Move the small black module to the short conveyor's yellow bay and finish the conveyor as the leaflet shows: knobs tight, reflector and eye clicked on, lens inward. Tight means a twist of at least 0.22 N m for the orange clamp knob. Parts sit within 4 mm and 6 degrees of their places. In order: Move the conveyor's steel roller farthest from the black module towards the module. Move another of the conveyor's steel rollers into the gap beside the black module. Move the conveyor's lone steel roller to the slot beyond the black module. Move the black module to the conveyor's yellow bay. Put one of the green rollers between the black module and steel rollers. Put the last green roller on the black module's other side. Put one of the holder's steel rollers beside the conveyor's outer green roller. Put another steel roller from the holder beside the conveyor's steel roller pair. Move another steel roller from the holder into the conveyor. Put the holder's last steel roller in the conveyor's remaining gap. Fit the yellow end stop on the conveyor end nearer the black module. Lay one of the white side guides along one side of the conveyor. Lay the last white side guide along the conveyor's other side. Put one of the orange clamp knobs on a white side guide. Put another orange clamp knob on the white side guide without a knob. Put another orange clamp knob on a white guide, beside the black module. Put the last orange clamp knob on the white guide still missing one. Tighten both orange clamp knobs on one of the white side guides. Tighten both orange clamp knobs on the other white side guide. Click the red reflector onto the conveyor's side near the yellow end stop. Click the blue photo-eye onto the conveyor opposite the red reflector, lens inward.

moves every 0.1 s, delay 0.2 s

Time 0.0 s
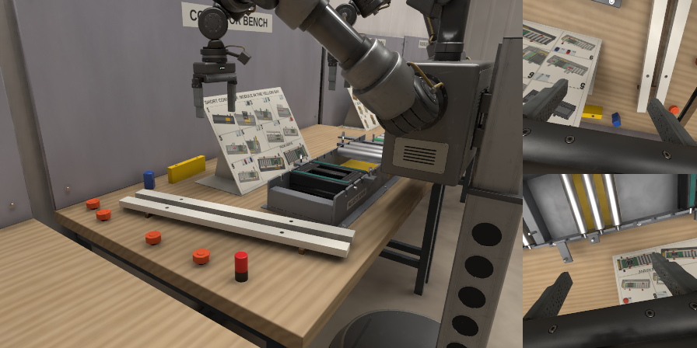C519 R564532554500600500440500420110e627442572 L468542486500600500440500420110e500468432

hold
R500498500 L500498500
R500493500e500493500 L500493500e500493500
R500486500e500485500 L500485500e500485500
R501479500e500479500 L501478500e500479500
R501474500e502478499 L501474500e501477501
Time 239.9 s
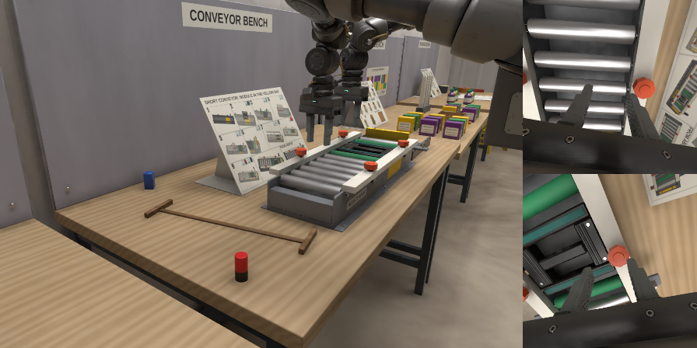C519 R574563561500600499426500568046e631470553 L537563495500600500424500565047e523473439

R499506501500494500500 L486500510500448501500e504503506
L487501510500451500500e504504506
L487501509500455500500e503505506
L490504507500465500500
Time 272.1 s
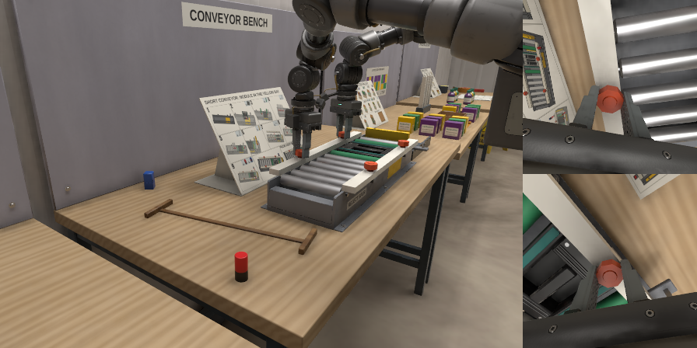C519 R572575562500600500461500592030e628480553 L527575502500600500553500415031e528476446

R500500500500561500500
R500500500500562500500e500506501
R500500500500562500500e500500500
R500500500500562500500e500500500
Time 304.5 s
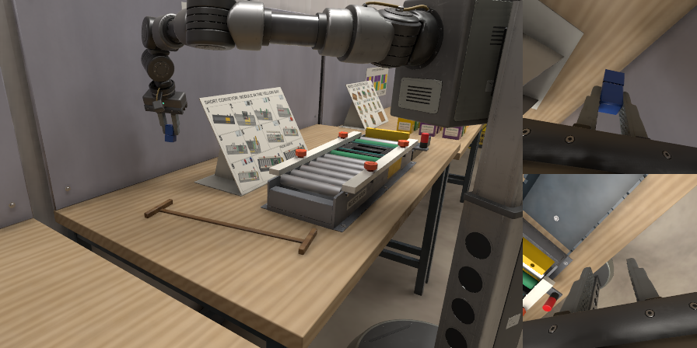C519 R670547593500600500592500540046e727455582 L432559519501592539402493520025e472488446

L535451527495515502500e506464527
L536451528495515501500e509460531
L538455528495516501500e513456531
L541460528495518501500e516458532
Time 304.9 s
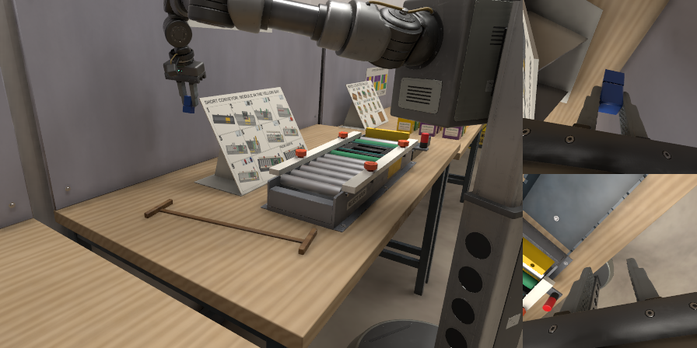C519 R670547593500600500592500540046e727455582 L446539530506595532409492540025e473475455

L545468528496519501500e518461532
L548475529496520500500e519467533
L550484528496521500500e517476533
L553493527496521500500e516482533
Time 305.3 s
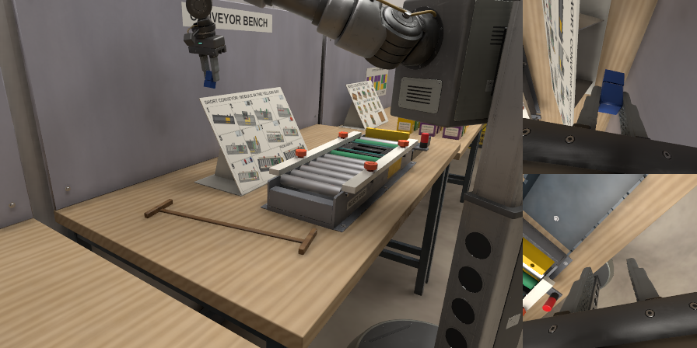C519 R670547593500600500592500540046e727455582 L463523541510597524421493561025e480459468

L555503525496521499500e513491532
L555510524496521498500e512496532
L554516522497521498500
L553520521497521497500
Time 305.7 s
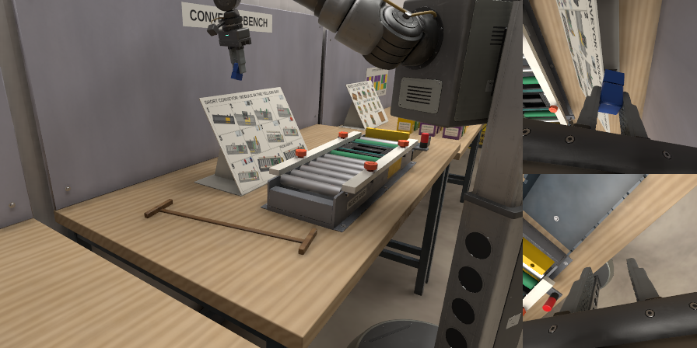C519 R670547593500600500592500540046e727455582 L484519551516598514443498582025e486451481

L553522521498521497500
L553522521498520496500
L554522521498520496500
L553521522499520495500
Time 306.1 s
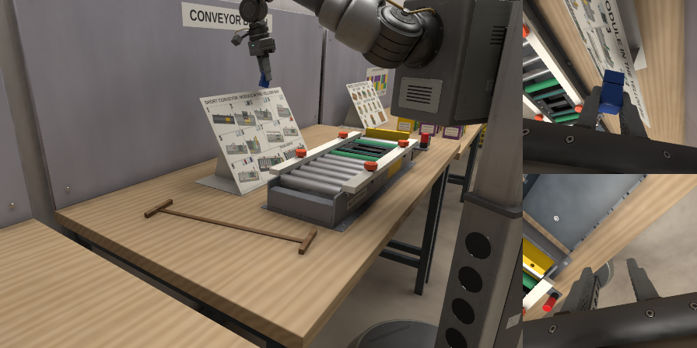C519 R670547593500600500592500540046e726455582 L506527560521598503470503595025e492452495

L553521521499520495500
L553522521499520495500
L553522521499520494500
L554521521500520493500
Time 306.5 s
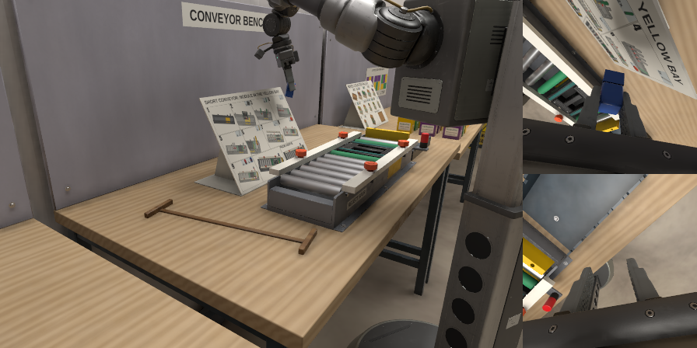C519 R670547593500600500592500540046e727455582 L528536568527596494498507600025e500456511

L553521521500519493500
L553521521500519493500
L552522521501519493500
L552523520501519492500
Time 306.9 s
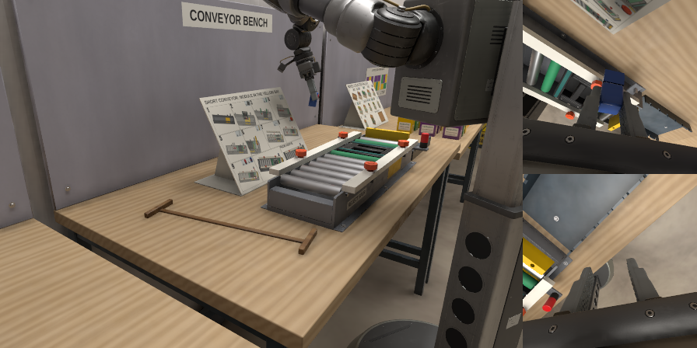C519 R670547593500600500592500540046e726455582 L551545577532593484527507596025e513463527

L547525518501516492500
L540527516501514493500
L527526511501509496500
L514521506501505498500
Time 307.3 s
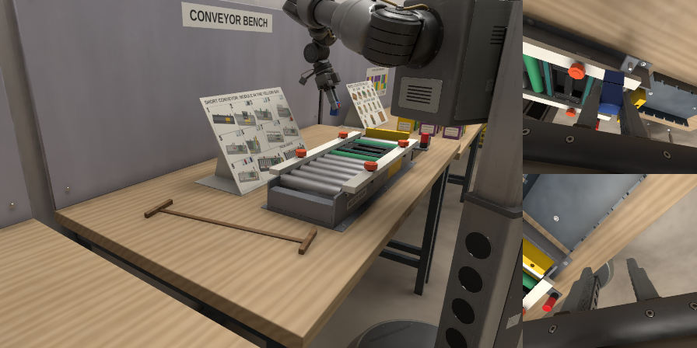C519 R670547593500600500592500540046e726455582 L572554585536590475552503585025e531471540

L504514502
L500507500
L500503499
hold
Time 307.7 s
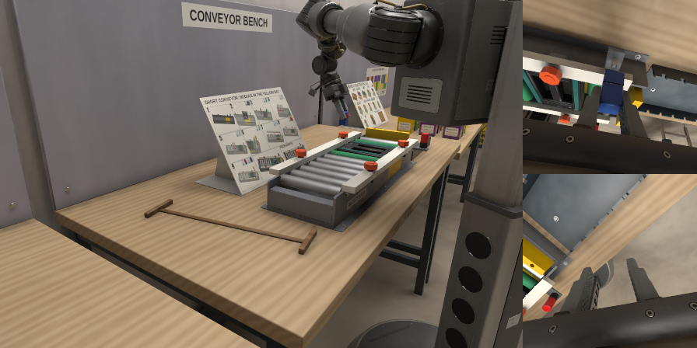C519 R670547593500600500592500540046e727455582 L579563588538588472560500580025e540478545

hold
hold
hold
L500505501
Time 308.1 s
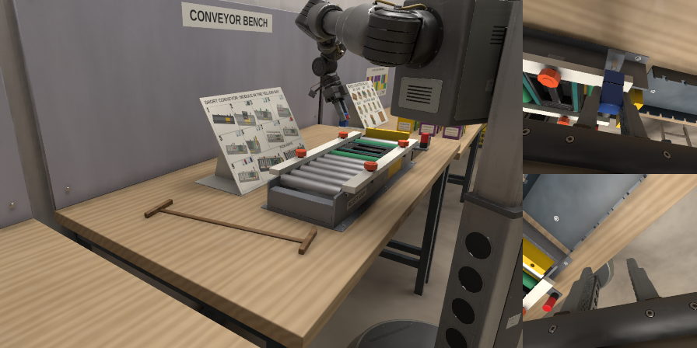C519 R670547593500600500592500540046e727455582 L579564588538588473559500580025e540479545

L501511501499501500500
L501514501
L501513501499500500500
L500510500
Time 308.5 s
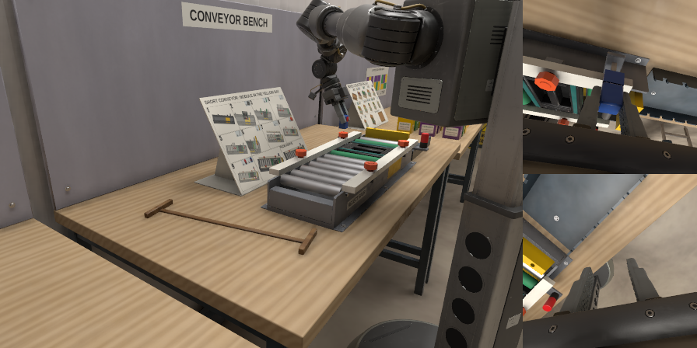C519 R670547593500600500592500540046e727455582 L580566588538588472560500580025e541481546

L499507499
hold
hold
hold
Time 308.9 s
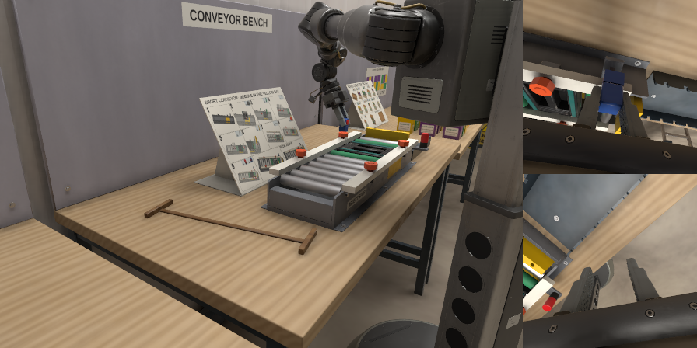C519 R670547593500600500592500540046e727455582 L580569588538588472560500580025e542483546

L499500499
L499495499
L499489499
L500486500
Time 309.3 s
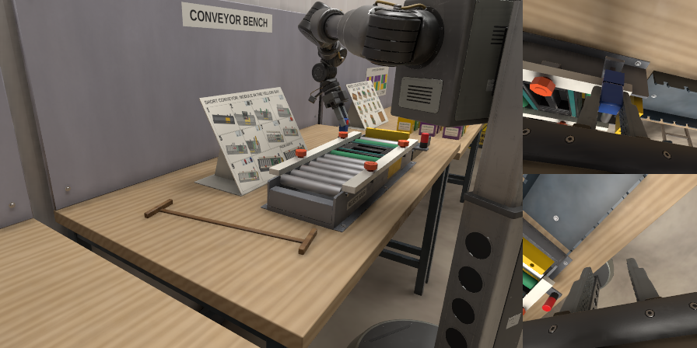C519 R670547593500600500592500540046e727455582 L580569588538588471560501580025e542483546

L501488499
L501493500
hold
hold
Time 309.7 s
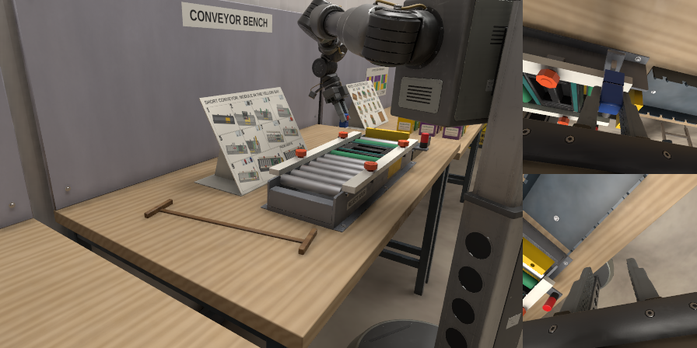C519 R670547593500600500592500540046e727455582 L580565588538588471560501580025e542480546

hold
hold
L499505499500500499500
L499511500
L499514500500500499500
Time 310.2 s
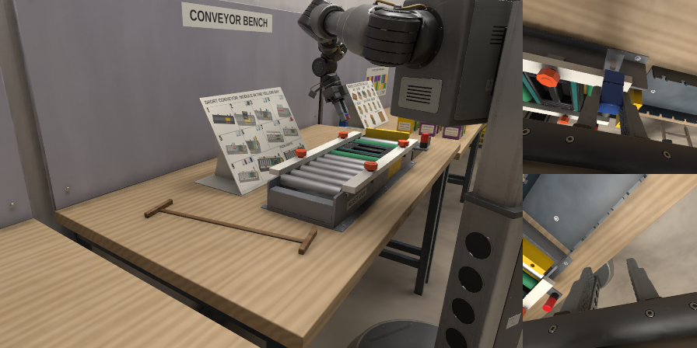C519 R670547593500600500592500540046e727455582 L580564588538588471560501580025e542480546

L500513500
L499510500
L500506500
hold
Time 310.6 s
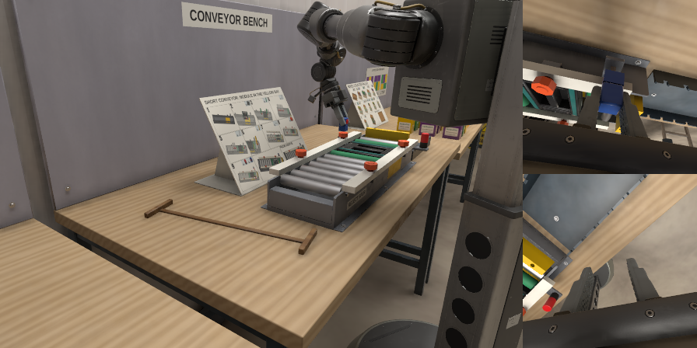C519 R670547593500600500592500540046e727455582 L579569588539587471560500580025e541483546

hold
hold
L500501500
L500495500
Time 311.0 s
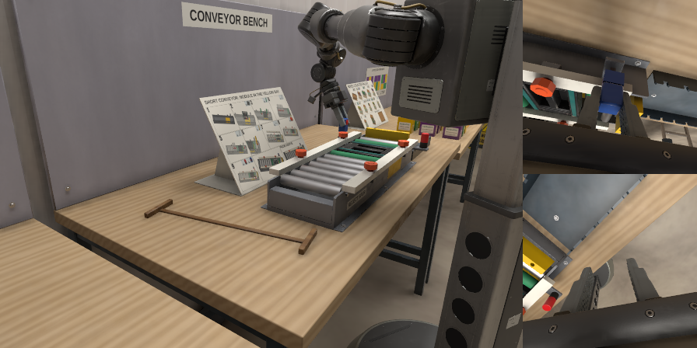C519 R670547593500600500592500540046e727455582 L579569588539587471560500580025e542484546

L500489500
L499485500
L500489499
L500494499
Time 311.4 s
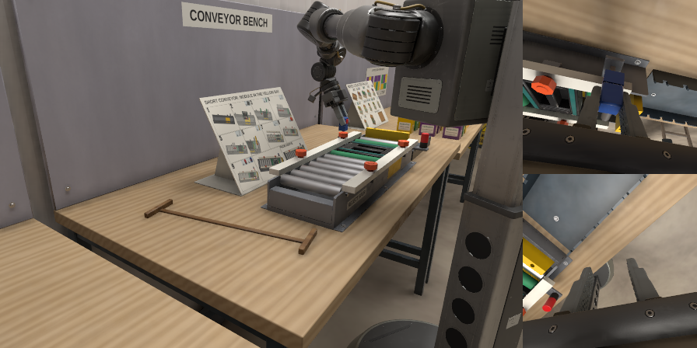C519 R670547593500600500592500540046e727455582 L580568588539588471560500580025e541482546

hold
L500499500
hold
hold
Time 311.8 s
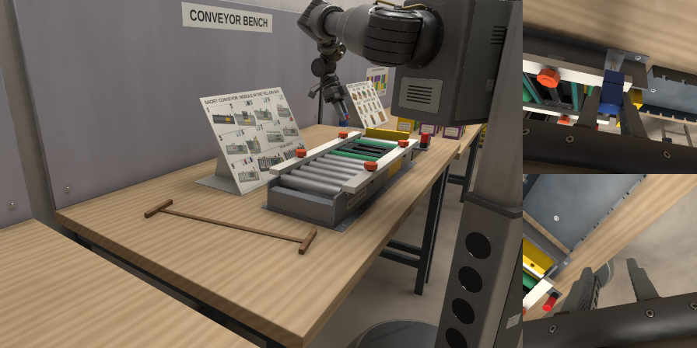C519 R670547593500600500592500540046e727455582 L579564588539588471560500580025e541480546

L501505499e499501500
L501511498e499504500
L501514498
L500513499
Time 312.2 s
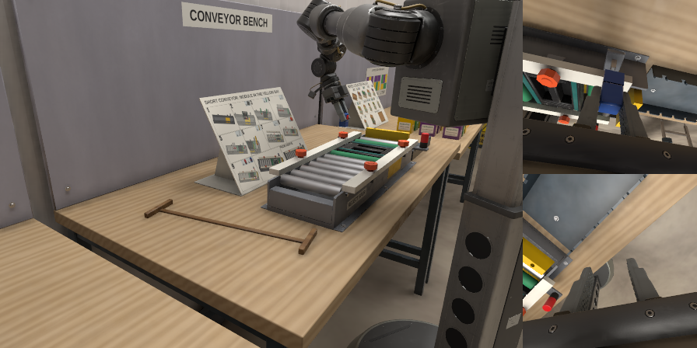C519 R670547593500600500592500540046e727455582 L580565588539588471560500580025e541480545

L500510499
L500506500
L500502500
L500501500
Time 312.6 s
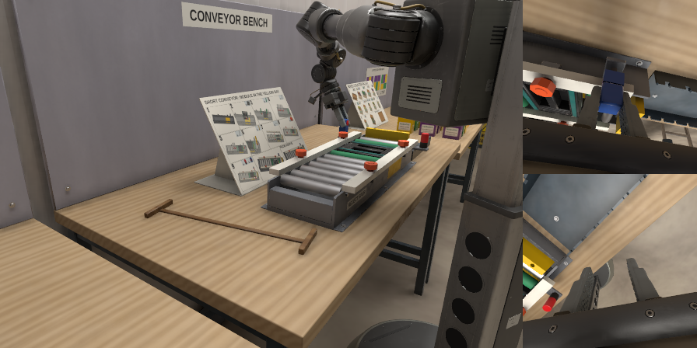C519 R670547593500600500592500540046e727455582 L580570587539587471560500580025e541483546

hold
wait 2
L500504499
L500508499
L500510500
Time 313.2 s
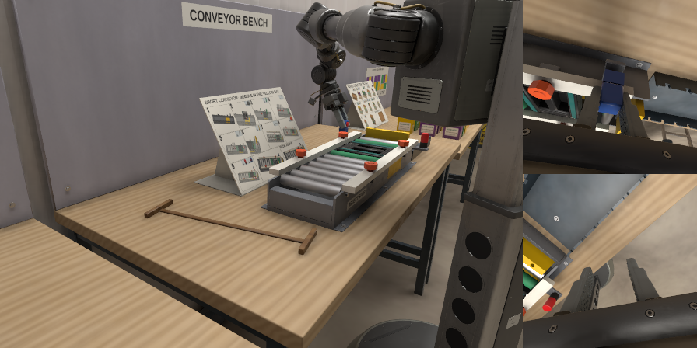C519 R670547593500600500592500540046e727455582 L580571587539588471560500580025e541484546

L500509500
L500508500
L500509499
L500509500499500500500
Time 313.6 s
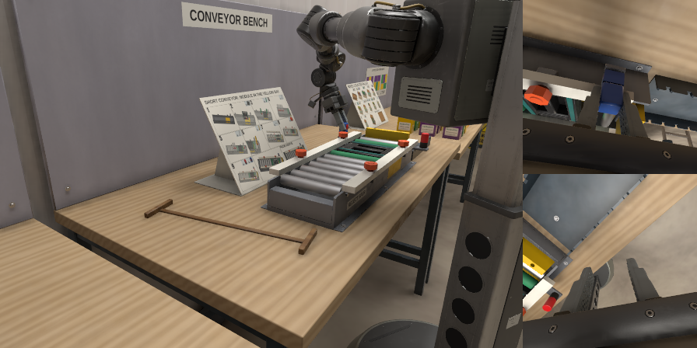C519 R670547593500600500592500540046e727455582 L580573587539587471560500580025e541486546

hold
hold
hold
L500504500
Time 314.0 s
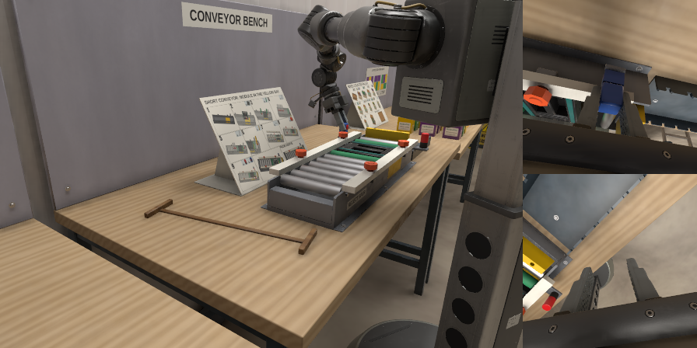C519 R670546593500600500592500540046e727455582 L580574587538588472560500580025e542486546

L500500500
L500498500
L500497500
hold
hold
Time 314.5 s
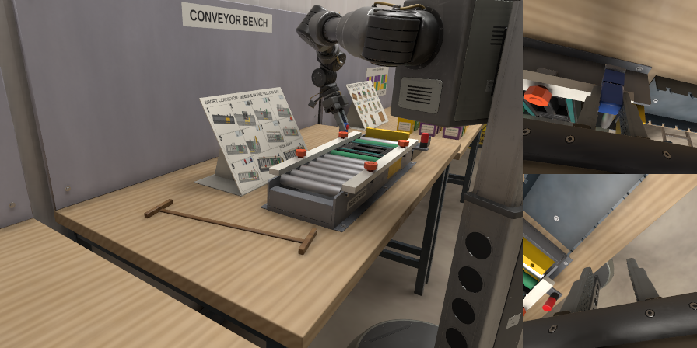C519 R670547593500600500592500540046e727455582 L580574587538588472560500580025e541485546

L500500500500500500500
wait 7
L500500500500500500513
hold
hold
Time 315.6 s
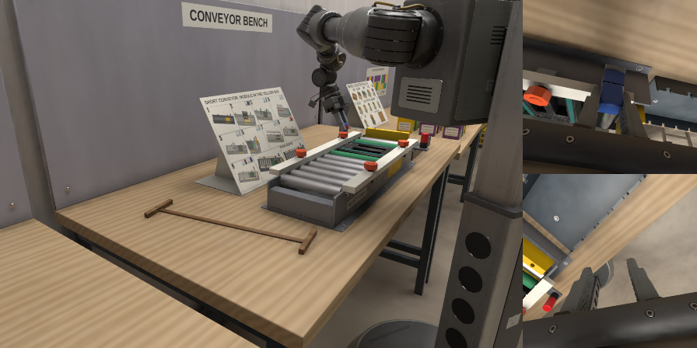C519 R670547593500600500592500540046e727455582 L580574587538588472560500580025e541485546

hold
hold
hold
L500490500499500499500
L500479500
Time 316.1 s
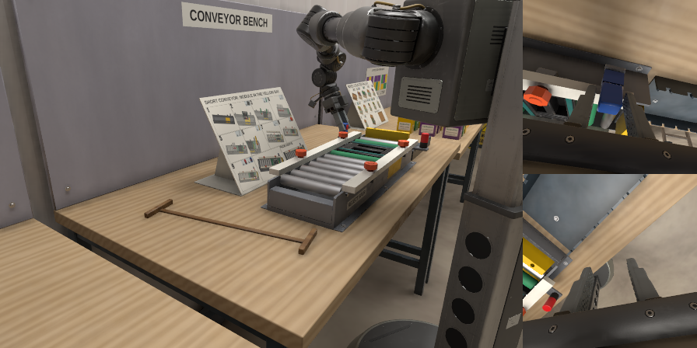C519 R670547593500600500592500540046e727455582 L580574587538588472560500580038e541485546

L498471499
L495469494
L484469482
L471471470
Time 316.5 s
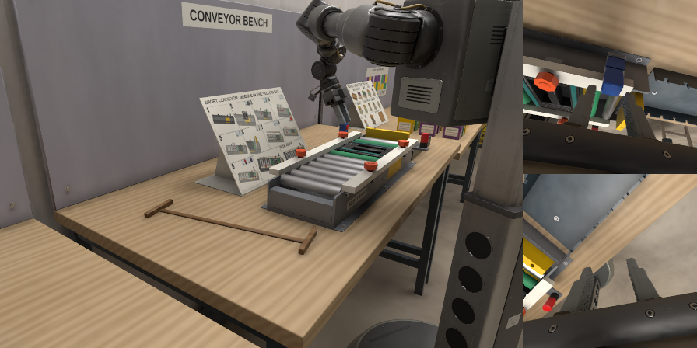C519 R670547593500600500592500540046e727455582 L579565587539588471560500580038e541481545

L460475460500500500500
L455477454
L455479453
L460481458
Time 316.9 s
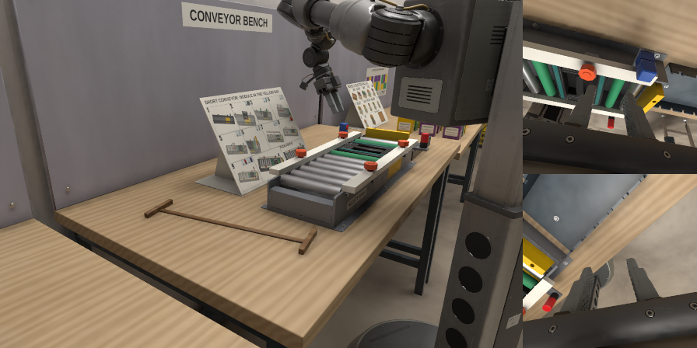C519 R670547593500600500592500540046e727455582 L567554575538588471560500580038e525471537

L470485468e472483469
L480490478
L488495487
L494498493
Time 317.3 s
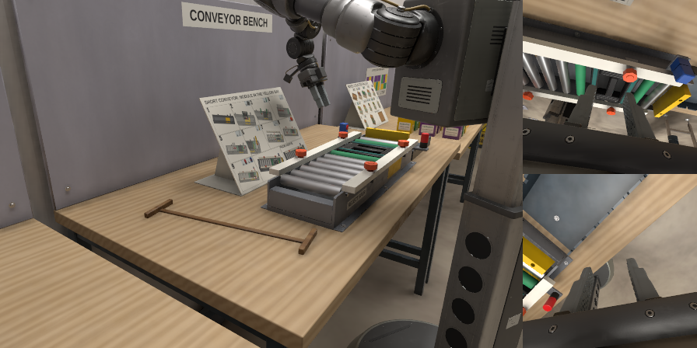C519 R670547593500600500592500540046e727455582 L552547560539588472560499580038e507463522

L497499497
hold
hold
hold
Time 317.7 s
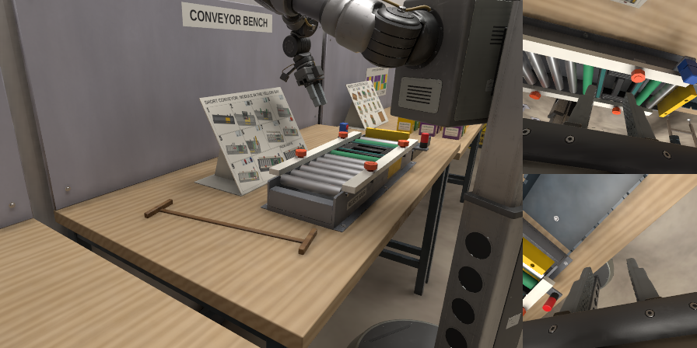C519 R670547593500600500592500540046e727455582 L550546557539588471560500580038e504462518

hold
hold
hold
hold
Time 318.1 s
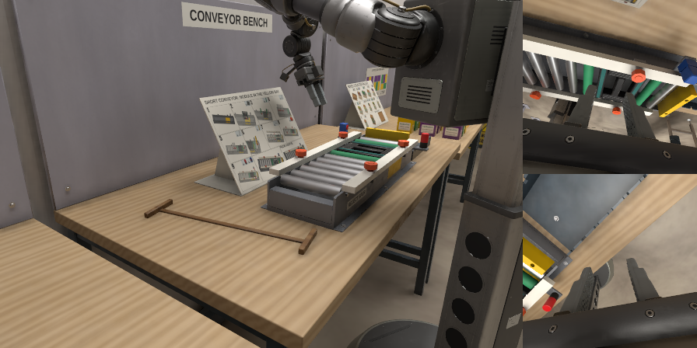C519 R670547593500600500592500540046e727455582 L550546557539588471560500580038e504461518

hold
hold
hold
hold
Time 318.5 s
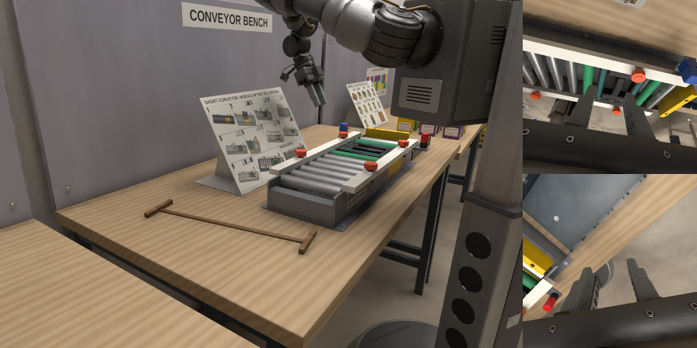C519 R670547593500600500592500540046e727455582 L550546557539588471560500580038e504461519

done
